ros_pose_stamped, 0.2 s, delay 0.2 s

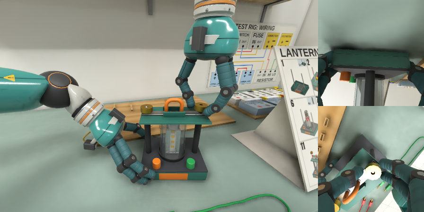R 405 -173 975, 0 0 -100, -86 -51 0, 25, tips 0 -20 145, 12 21 146, -12 22 146. L 434 -63 844, -20 -69 -69, 96 -28 0, 103, tips 0 60 146, 12 -60 147, -12 -60 147. Base. Head -16 24. Camera 197 -25 1078, 88 -25 -41, -27 -96 0
right_pose: {position: {x: 0.4051, y: -0.1731, z: 0.9755}, orientation: {x: -0.869, y: 0.495, z: 0.000, w: 0.000}}
right_gripper: {position: 0.0247}
right_thumb: {thumb_x: 0.0000, thumb_y: -0.0205, thumb_z: 0.1449}
right_index: {index_x: 0.0115, index_y: 0.0205, index_z: 0.1461}
right_middle: {middle_x: -0.0115, middle_y: 0.0222, middle_z: 0.1464}
left_pose: {position: {x: 0.4340, y: -0.0633, z: 0.8438}, orientation: {x: 0.735, y: 0.554, z: -0.313, w: 0.235}}
left_gripper: {position: 0.1033}
left_thumb: {thumb_x: 0.0000, thumb_y: 0.0603, thumb_z: 0.1459}
left_index: {index_x: 0.0115, index_y: -0.0601, index_z: 0.1471}
left_middle: {middle_x: -0.0115, middle_y: -0.0601, middle_z: 0.1471}
base: {forward: 0.0000, left: 0.0000, turn_left: 0.000}
head: {pan: -0.278, tilt: 0.419}

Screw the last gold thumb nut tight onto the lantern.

right_pose: {position: {x: 0.4041, y: -0.1721, z: 0.9764}, orientation: {x: -0.869, y: 0.494, z: 0.000, w: 0.001}}
right_gripper: {position: 0.0206}
right_thumb: {thumb_x: 0.0000, thumb_y: -0.0188, thumb_z: 0.1449}
right_index: {index_x: 0.0115, index_y: 0.0180, index_z: 0.1461}
right_middle: {middle_x: -0.0115, middle_y: 0.0183, middle_z: 0.1464}
left_pose: {position: {x: 0.4360, y: -0.0631, z: 0.8435}, orientation: {x: 0.732, y: 0.557, z: -0.311, w: 0.237}}
left_gripper: {position: 0.0888}
left_thumb: {thumb_x: 0.0000, thumb_y: 0.0234, thumb_z: 0.1449}
left_index: {index_x: 0.0115, index_y: -0.0280, index_z: 0.1471}
left_middle: {middle_x: -0.0115, middle_y: -0.0280, middle_z: 0.1471}
head: {pan: -0.277, tilt: 0.418}
